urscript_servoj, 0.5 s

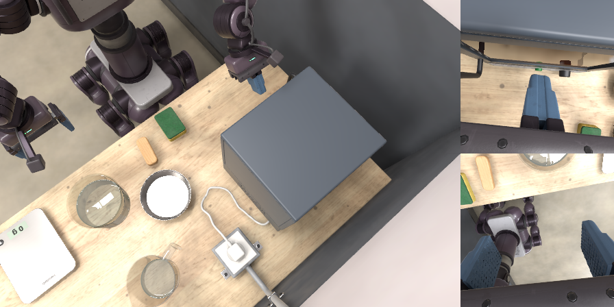R joints 96 93 -60 116 -67 101 -130, 508 -330 326, 0 0 -100, 0 -100 0, 94. L joints 138 57 -124 108 81 -45 -101, 688 132 261, 61 -3 -79, -7 -100 -1, 0. Torso joints 214. Camera 957 -176 997, -23 19 -95, 64 77 0
servoj([1.6825, 1.6157, -1.0534, 2.0302, -1.1740, 1.7566, -2.2745]) # right
rq_move(0) # right
servoj([2.4035, 0.9915, -2.1598, 1.8784, 1.4171, -0.7821, -1.7648]) # left
rq_move(255) # left
set_torso([0.214])

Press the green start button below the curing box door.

servoj([1.6827, 1.6166, -1.0530, 2.0309, -1.1732, 1.7568, -2.2743]) # right
servoj([2.3753, 0.9677, -2.1547, 1.7929, 1.4448, -0.7996, -1.7776]) # left
